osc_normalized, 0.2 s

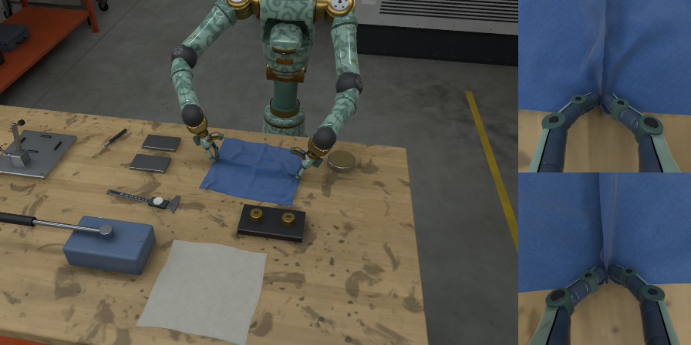R 435 -169 891, 4 40 -91, 100 -8 0, 0, tips 0 -4 97, 0 6 98. L 468 99 891, -3 -40 -91, -100 9 0, 0, tips 0 3 97, 0 -8 98. Camera 1512 157 1829, -73 -13 -67, -17 99 0

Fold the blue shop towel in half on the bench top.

[0.000, 0.000, 0.000, 0.000, 0.000, 0.000, 1.00, 0.000, 0.000, 0.000, 0.000, 0.000, 0.000, 0.000, 0.000, 0.000, 0.000, 0.000, 0.000, 1.00, 0.000, -0.063, -0.036, 0.000, 0.086, -0.055]
